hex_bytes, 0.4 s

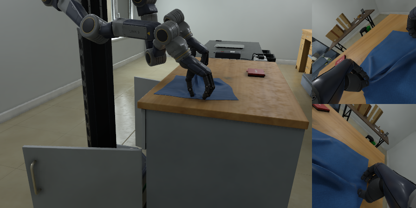R 152 286 881, 1 100 -1, 97 -1 -25, 28, tips 15 26 124, 21 68 125, 4 68 125, -13 69 122, -28 71 109. L 184 254 1120, 1 100 0, -97 1 25, 0, tips 15 -39 126, 22 -52 126, 4 -51 125, -13 -47 122, -27 -49 109. Camera 1151, 0 35 94, 100 -1 0

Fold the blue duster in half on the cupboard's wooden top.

8037E57AD800800800B6A800800800800800800800800800800800800800800800800800800800800800FFF800800800800800800800800800800800800800800800
